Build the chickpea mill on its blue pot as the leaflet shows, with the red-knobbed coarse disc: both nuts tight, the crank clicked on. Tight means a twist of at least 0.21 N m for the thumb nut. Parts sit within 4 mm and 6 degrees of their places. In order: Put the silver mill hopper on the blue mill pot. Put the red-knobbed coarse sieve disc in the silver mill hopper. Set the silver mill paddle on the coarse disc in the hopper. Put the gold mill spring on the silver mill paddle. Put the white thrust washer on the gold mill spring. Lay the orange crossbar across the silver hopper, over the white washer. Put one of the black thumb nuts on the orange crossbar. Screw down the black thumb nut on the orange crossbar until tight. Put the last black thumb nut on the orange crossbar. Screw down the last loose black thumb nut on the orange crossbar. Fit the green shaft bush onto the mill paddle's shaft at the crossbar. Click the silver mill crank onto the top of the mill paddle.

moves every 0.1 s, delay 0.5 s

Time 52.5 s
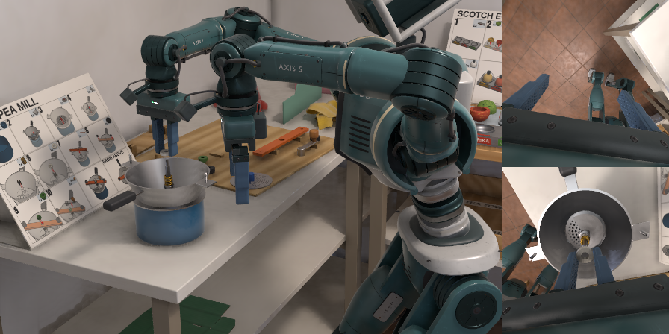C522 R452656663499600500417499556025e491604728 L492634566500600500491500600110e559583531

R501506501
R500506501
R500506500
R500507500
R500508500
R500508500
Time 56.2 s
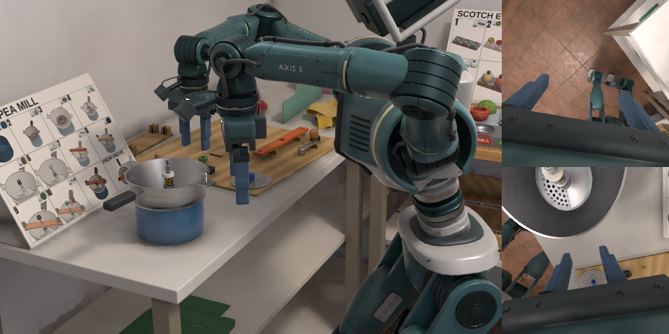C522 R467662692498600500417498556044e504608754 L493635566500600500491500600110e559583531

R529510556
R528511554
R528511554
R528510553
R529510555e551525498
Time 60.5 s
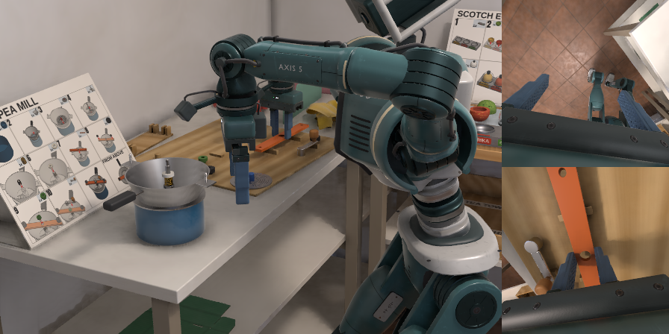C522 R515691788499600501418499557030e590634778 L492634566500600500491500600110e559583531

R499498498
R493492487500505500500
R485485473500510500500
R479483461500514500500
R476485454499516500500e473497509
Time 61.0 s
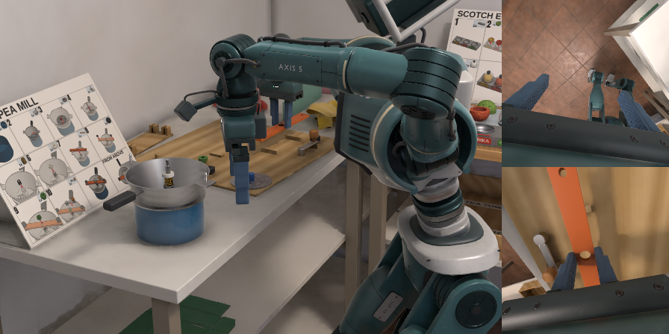C522 R515685788499600500418499557030e590635778 L492634566500600500491500600110e559582531

R473487450499518500500e465496510
R470486448500519500500e455494509
R471487447500520500500e451491507
R472487447500520500500e449488505
R473488445499520500500
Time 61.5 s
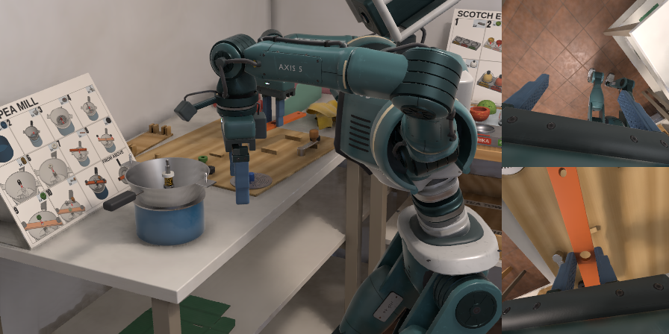C522 R509679775499600501428499569030e585633780 L492635566500600500491500600110e559582531

R472487445499519500500
R472487446499519500500
R472486447500520501500
R472486447500520501500e443482479
R472487448500520500500
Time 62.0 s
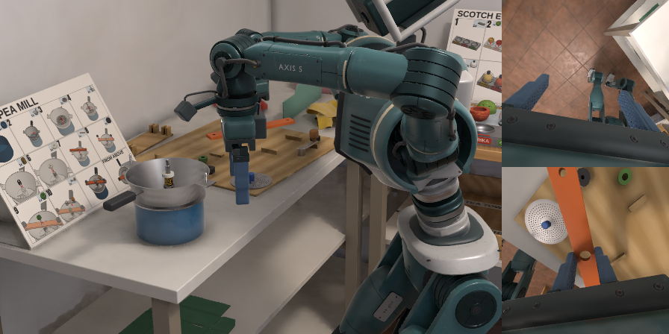C522 R494672747500600501457499590030e561629784 L493635566500600500491500600110e559582531

R472487450499520500500
R471487449499520501500
R471487447500520501500
R472486446500519500500
R473486449500518500500
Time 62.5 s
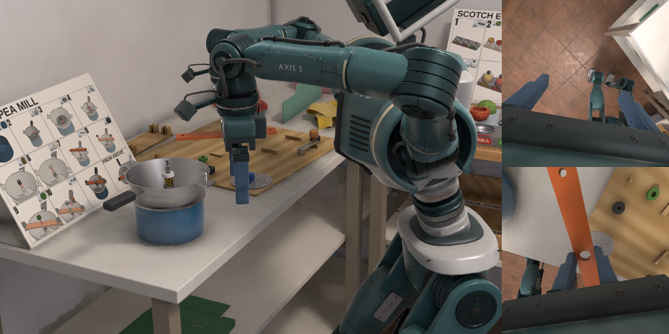C522 R480665717500600502491498600030e529621777 L492634566500600500491500600110e559582531

R475488453499517501500e472485457
R478490458499515501500
R481492464500513501500
R483495469500512501500
R485499475500510500500
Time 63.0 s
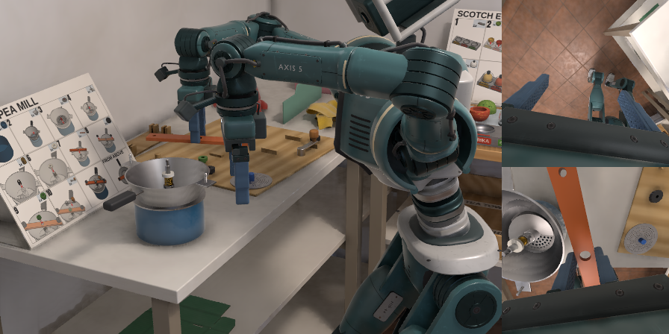C522 R465657689501600501527498596030e504613756 L492635566500600500491500600110e559582531

R488502481500507500500
R492504485500505500500
R496503492
hold
R500500500499500501500
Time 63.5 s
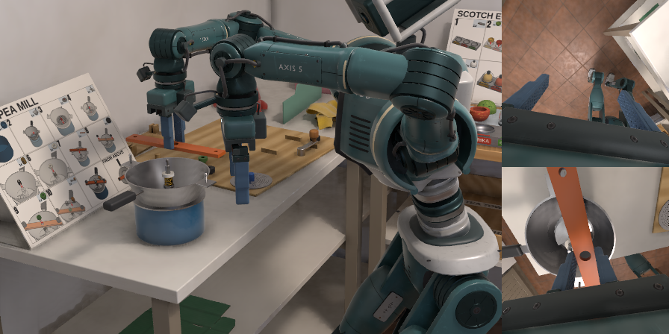C522 R455653668500600501551499586030e492608734 L492634566500600500491500600110e559582531

R500499500
R500499500500500500500
hold
R500501500
R500504501
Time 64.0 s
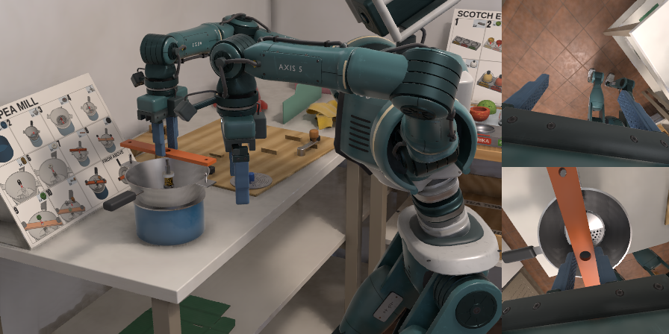C522 R452655663501600501556499583030e490608727 L492634566500600500491500600110e559583531

R500508501
R500508501
R500506500
R499507500
R499508500
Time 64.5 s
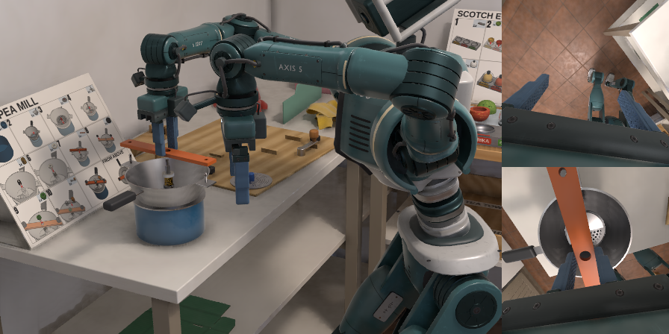C522 R452655663500600501556499583030e490608727 L492634566500600500491500600110e559583531

R500508500
R501507500
hold
hold
R500500500
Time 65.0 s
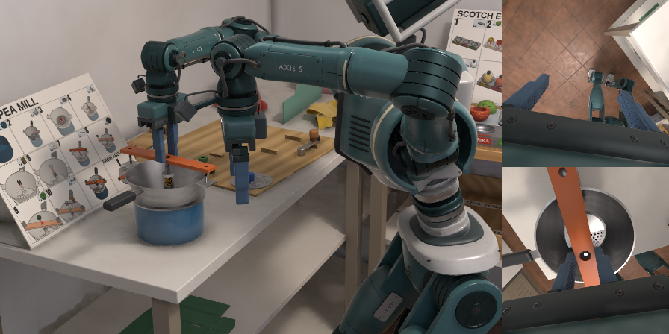C522 R452659663500600501556499583030e490610728 L492634566500600500491500600110e559583531

hold
R500501500
R500504500
R500507500
R500508500
R500507500
R500505500
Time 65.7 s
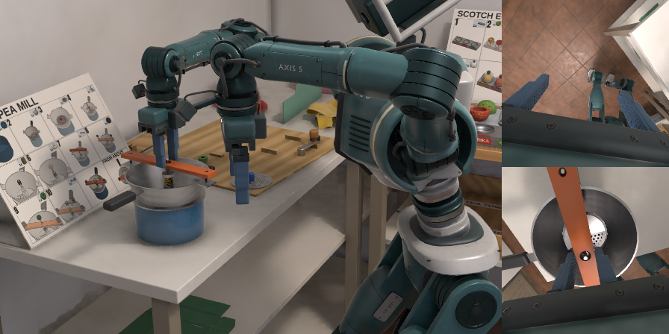C522 R452661663500600501556499583030e489611728 L492634566500600500491500600110e559583531

R500504500
hold
hold
R500502500501500500515
R500502500501500500512
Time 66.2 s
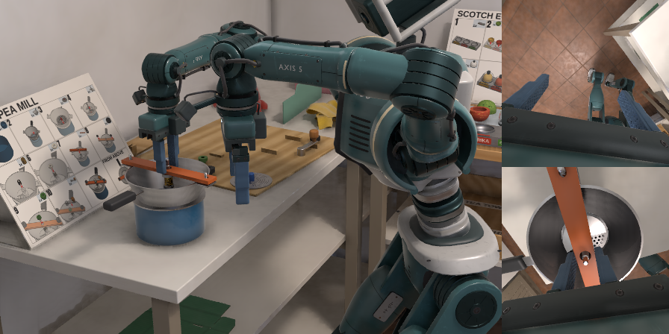C522 R452665663501600501556499583030e489613728 L492634566500600500491500600110e559583531

R500501500500500500500
hold
R501491502500499500500
R502477505500497500500
R503471510500492500500
R505476517500485500500
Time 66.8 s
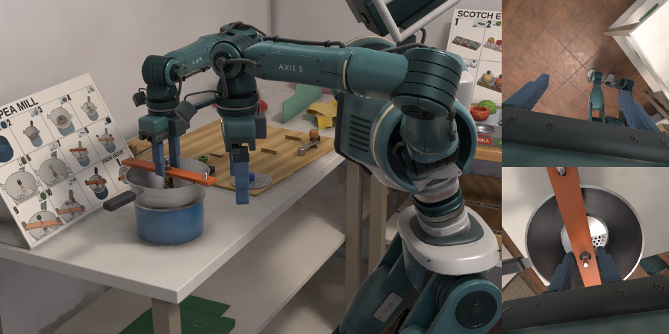C522 R452666663500600502556498583041e489613728 L492635566500600500491500600110e559583531

R506487527500476500500
R507498538500467500500
R509508546500461500500
R511517552500457499500
R512521553500455499500
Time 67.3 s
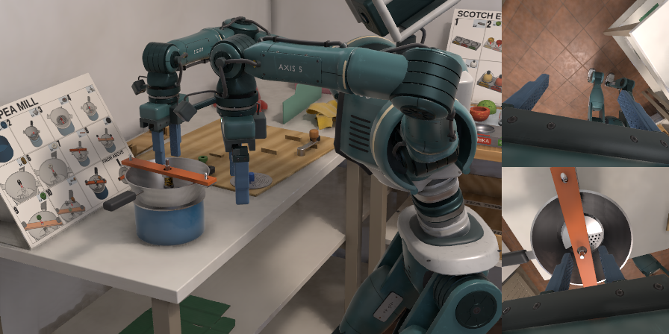C522 R452658666500600501551499586042e490610730 L492634566500600500491500600110e559583531

R513521552500454500500e530513540
R513521552500454500500
R513522551500455500500
R512523551501455500500
R511523550501456500500
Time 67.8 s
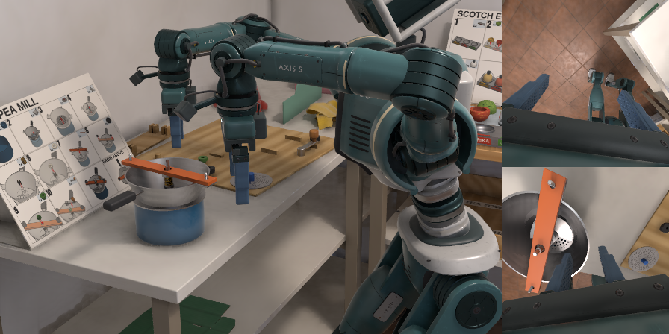C522 R456658687499600501492499600042e498614748 L492634566500600500491500600110e559583531

R511521546500460499500
R510519542500463499500
R509517537500467500500
R507516531500472500500
R506514525500477500500
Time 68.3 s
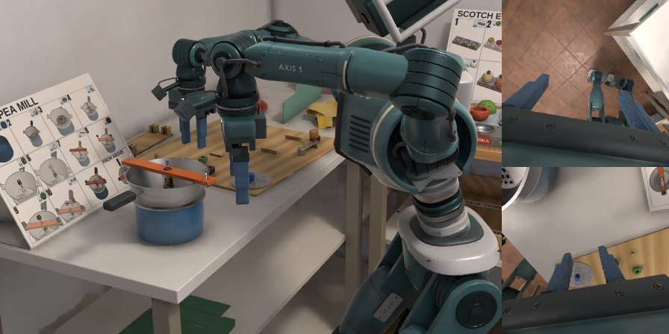C522 R463670715499600500420499560042e516622768 L492634566500600500491500600110e559583531

R504513520501483500500
R503510513501489500500
R501505505
R500501501
hold
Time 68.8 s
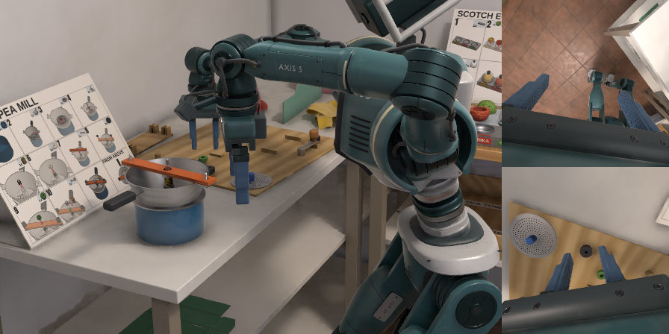C522 R467680736499600499400499499042e531626777 L492634566500600500491500600110e559583531

hold
R500514499
R500527498
R501530498
R501525498e498501500
R500516499
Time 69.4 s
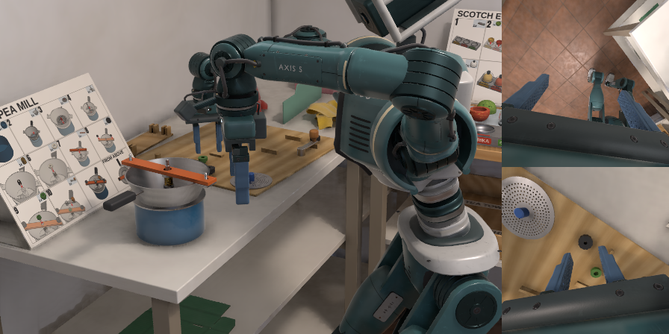C522 R469685742499600500402499481042e534627779 L492634566500600500491500600110e559583531

R500508500
R500503500
R500501500
hold
R500500500499500500460
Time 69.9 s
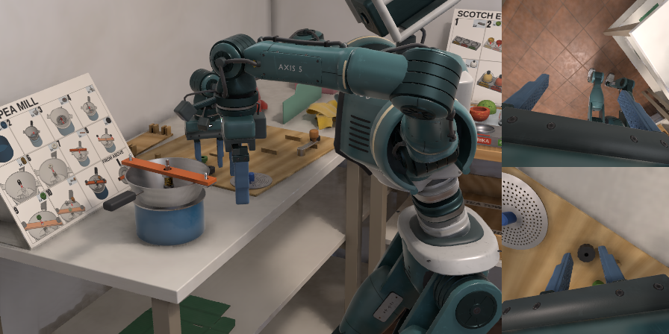C522 R469696741500600500402500482042e533629778 L492634566500600500491500600110e559582531

R500500500499500500460
R500500500500500500463
hold
R500499500
R500494500
